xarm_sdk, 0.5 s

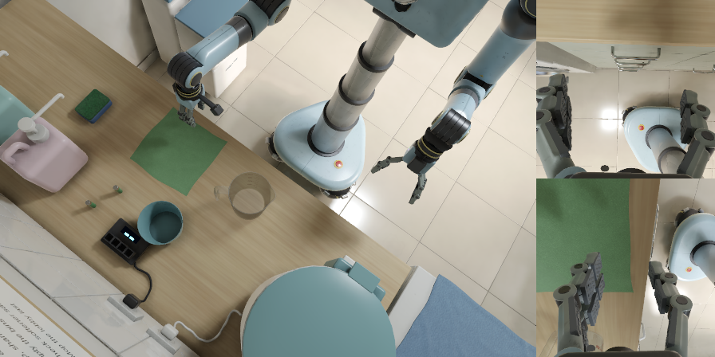R 539 -325 993, 1 0 -100, -100 -6 -1, 50. L 393 262 1071, 47 0 -88, -1 -100 0, 104. Camera 860 88 2027, -27 -11 -96, -59 80 8
right.set_servo_cartesian([538.5, -324.5, 993.0, -179.1, 0.2, -86.3])
right.set_gripper_position(405)
left.set_servo_cartesian([393.4, 262.0, 1071.3, -179.8, -28.0, -0.6])
left.set_gripper_position(850)

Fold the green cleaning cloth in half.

right.set_servo_cartesian([538.4, -325.0, 939.8, -179.2, 0.2, -86.3])
left.set_servo_cartesian([392.4, 261.8, 1019.9, -179.9, -27.9, -0.5])
